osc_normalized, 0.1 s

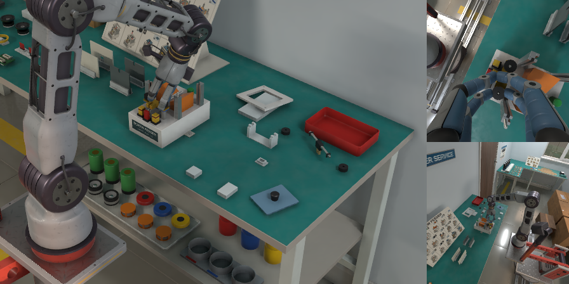R 688 17 119, -16 34 -93, 91 42 0, 0, tips 18 -6 143, 18 4 142, -18 17 147, -18 -16 146. Base. Camera -389 -1053 1100, 62 51 -59, 64 -76 2

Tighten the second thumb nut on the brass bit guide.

[0.000, 0.000, 0.000, -0.001, 0.000, -0.051, 1.00, 0.000, 0.000, 0.000, 0.000, 0.000, 0.000, 0.000, 0.000, 0.000, 0.000, 0.000, 0.000, 0.000, 0.000, 0.000]
